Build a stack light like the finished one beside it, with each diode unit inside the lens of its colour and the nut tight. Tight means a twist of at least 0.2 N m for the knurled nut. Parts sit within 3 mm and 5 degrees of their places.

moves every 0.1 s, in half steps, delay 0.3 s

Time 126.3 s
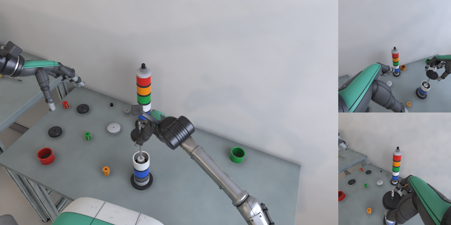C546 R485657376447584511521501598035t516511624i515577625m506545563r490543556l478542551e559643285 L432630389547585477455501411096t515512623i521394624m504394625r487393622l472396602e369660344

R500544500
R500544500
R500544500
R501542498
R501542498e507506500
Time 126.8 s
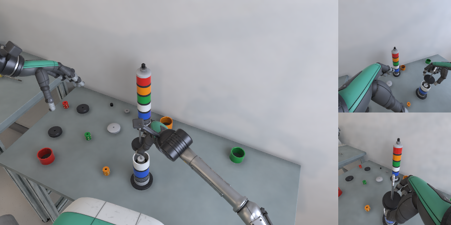C546 R486668376448584511520501598035t515511624i515577625m506545563r490543556l478542551e562646284 L432630389547585477455501411096t515512623i521394624m504394625r487393622l472396602e369660344

R500538500
R501532498
R501530498
R500520500
R500512500
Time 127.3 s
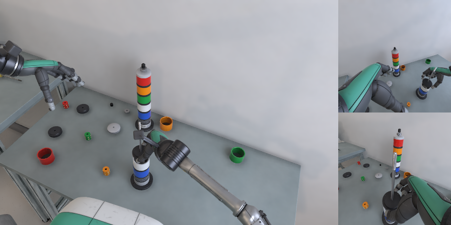C546 R486679376448584511520500598035t515511624i515577625m506545563r490543556l478542551e564649284 L432629389547585477455501411096t515512623i521394624m504394625r487393622l472396602e368659343

R498506499
hold
hold
hold
R501498498
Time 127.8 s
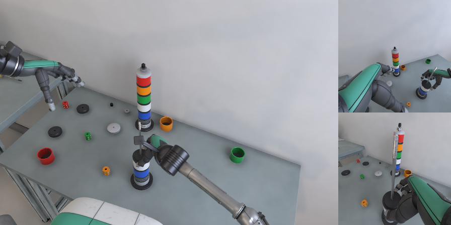C546 R486683376447584511521501598035t515511624i515577625m506545563r490543556l478542551e565651285 L432630389547585477455501411096t515512623i521394624m504394625r487393622l472396602e368659343

Rt501507500i501494500
Rt500502500i500498500
Rt500499500i500501500
Rt500498500
Rt500498500i500501500
